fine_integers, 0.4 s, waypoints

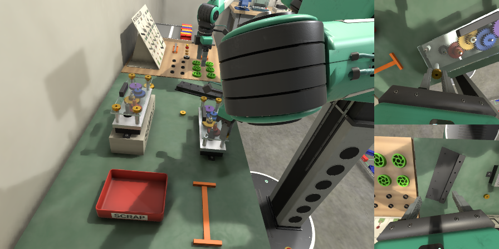R 431 -366 156, 0 0 -100, -21 98 0, 80. L 355 112 99, 0 1 -100, -56 -83 -1, 25. Base. Camera 519 657 552, -5 -79 -62, -99 -2 10
43084,-36584,15572,-3312,31208,44,7967,35511,11184,9938,-30001,9121,-20,2500,0,0,0

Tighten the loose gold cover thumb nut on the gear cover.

43119,-36597,15570,-3308,31211,41,7967,35626,11137,9970,-24886,19080,7,1928,-4,-13,-6
